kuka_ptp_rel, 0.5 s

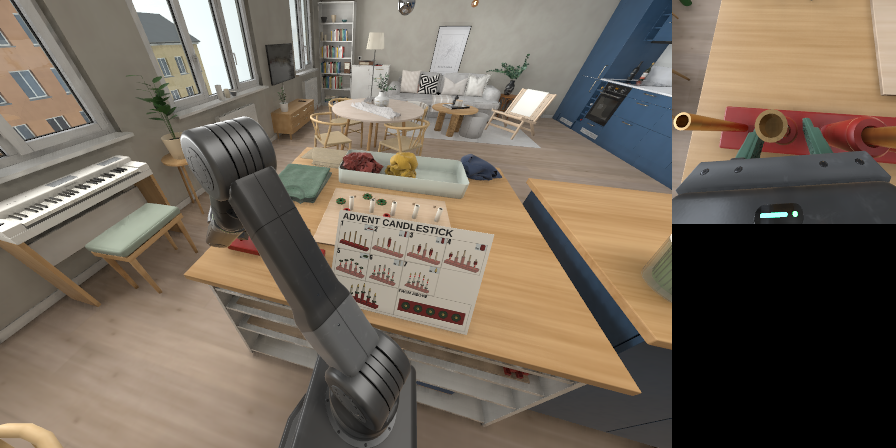R joints -64 47 87 -48 36 -87, 448 484 82, 52 8 -85, 14 -99 0, 53. Torso joints 455. Base. Head 15 40. Camera -87 24 666, 74 19 -64, 25 -97 0

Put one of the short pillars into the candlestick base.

PTP_REL {A1 -0.27, A2 -3.55, A3 -2.08, A4 5.03, A5 4.11, A6 -6.18}
